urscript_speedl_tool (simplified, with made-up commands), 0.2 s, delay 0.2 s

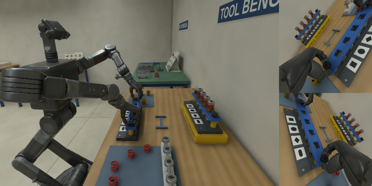R -66 418 695, 0 100 0, 81 0 58, 23, tips 14 27 124, 24 66 125, 6 66 124, -10 42 56, -22 42 51. L -41 418 1019, 0 100 1, -87 -1 49, 24, tips 15 -27 124, 24 -67 124, 6 -66 124, -10 -43 56, -22 -42 51. Base. Camera 1359, -1 35 94, 100 4 0

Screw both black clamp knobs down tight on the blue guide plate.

right: speedl(in_tool([-0.002, 0.004, -0.005, -0.05, -0.01, 1.14]), a=5)
right: rq_move(231)
right: set_thumb([0.008, 0.002, -0.005])
right: set_index([0.000, 0.000, 0.000])
right: set_middle([0.000, 0.000, 0.000])
right: set_ring([0.000, 0.000, 0.000])
right: set_little([0.000, 0.000, 0.000])
left: speedl(in_tool([0.000, 0.000, 0.000, 0.02, -0.02, 1.06]), a=5)
left: rq_move(230)
left: set_thumb([0.000, 0.000, 0.000])
left: set_index([0.000, 0.000, 0.000])
left: set_middle([0.000, 0.000, 0.000])
left: set_ring([0.000, 0.000, 0.000])
left: set_little([0.000, 0.000, 0.000])
set_base([0.000, 0.000, 0.00])
